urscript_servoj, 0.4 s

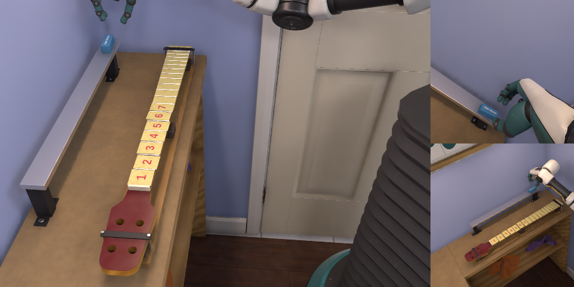R joints 43 55 70 33 -70 14, 530 -687 167, 17 -12 -98, 82 -54 21, 32, tips 15 23 124, 24 70 125, 7 71 125, -10 40 66, -22 39 60. Torso joints 317. Base. Camera 800 279 617, -37 -65 -66, -87 50 0
servoj([0.7585, 0.9661, 1.2186, 0.5712, -1.2138, 0.2403])
rq_move(169)
set_thumb([0.015, 0.023, 0.124])
set_index([0.024, 0.070, 0.125])
set_middle([0.007, 0.071, 0.125])
set_ring([-0.010, 0.040, 0.066])
set_little([-0.022, 0.039, 0.060])
set_torso([0.317])
set_base([0.000, 0.000, 0.0000])

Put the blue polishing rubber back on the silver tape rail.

servoj([0.5704, 1.0911, 1.4289, 0.6487, -1.2041, 0.4445])
set_little([-0.021, 0.039, 0.060])
set_base([0.000, 0.000, 0.0006])
